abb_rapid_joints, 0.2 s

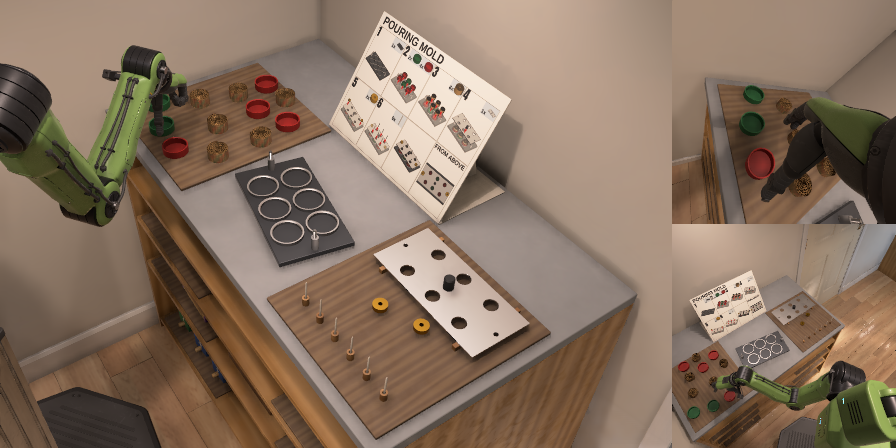R joints 21 -4 106 -89 -7, 566 -120 113, 0 0 -100, 99 12 0, 96, tips 15 -12 123, 23 106 124, 6 106 125, -10 40 66. Torso joints 788. Base. Camera -644 -900 1120, 69 22 -69, 31 -95 1
MoveAbsJ [20.6,-4.3,105.6,-89.3,-6.7], vmax, fine, tool0;
g_MoveTo 96.0;
Set_thumb [15.1,-12.3,123.0];
Set_index [23.2,105.6,124.3];
Set_middle [5.9,106.2,125.3];
Set_ring [-10.0,40.2,66.1];
Set_torso [787.7];
Set_base [0.0,0.0,0.0];

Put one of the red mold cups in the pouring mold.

MoveAbsJ [20.6,-4.3,105.6,-89.3,-6.6], vmax, fine, tool0;
Set_thumb [14.9,-11.9,123.1];
Set_index [22.6,105.7,124.2];
Set_middle [5.5,106.2,125.3];
Set_base [0.0,0.0,0.4];
